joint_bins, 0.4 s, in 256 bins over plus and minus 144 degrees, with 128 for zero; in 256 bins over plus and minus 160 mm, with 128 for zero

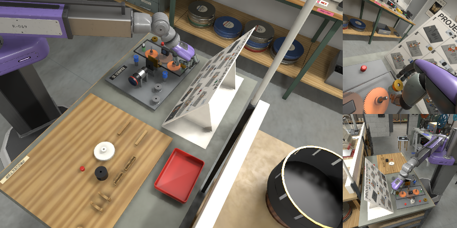R joints -58 87 189 -7 -51 14, 461 662 64, -2 0 -100, 68 74 -1, 40, tips 15 20 122, 24 75 123, 6 75 122, -8 31 78, -18 33 70. Torso joints 662. Base. Camera 1033 111 842, -42 37 -83, 59 80 6

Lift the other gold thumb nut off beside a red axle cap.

124 128 154 111 113 165 75 128 133 128 128 124 128 128 123 128 128 128 128 128 128 128 128 128 128 128
